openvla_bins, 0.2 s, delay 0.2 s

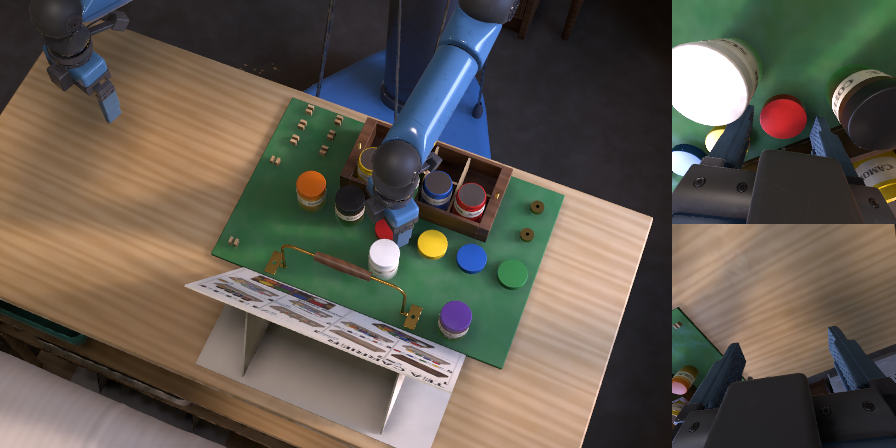R -409 -214 1633, 0 43 90, -76 -59 28, 94. L 95 1 1747, 0 43 90, -49 -79 37, 65. Base. Camera 1614, 0 -43 -90

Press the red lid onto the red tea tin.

128 128 128 128 128 128 255 128 129 129 128 128 128 176 128 128 128
